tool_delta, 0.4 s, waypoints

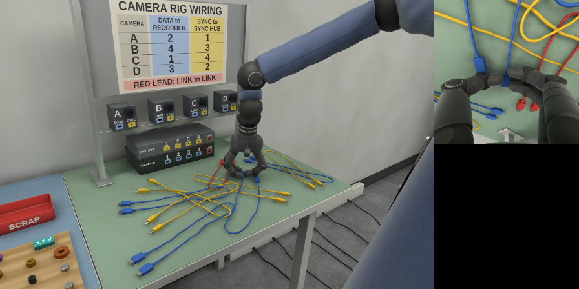R 101 488 908, -2 99 15, -99 -4 12, 8, tips 0 -18 159, 15 10 160, -15 15 160. Base. Camera 1296, 1 38 93, 100 -2 0

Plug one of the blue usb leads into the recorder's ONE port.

R496502482500500500492t500516490i500487492m500485492 B500500500
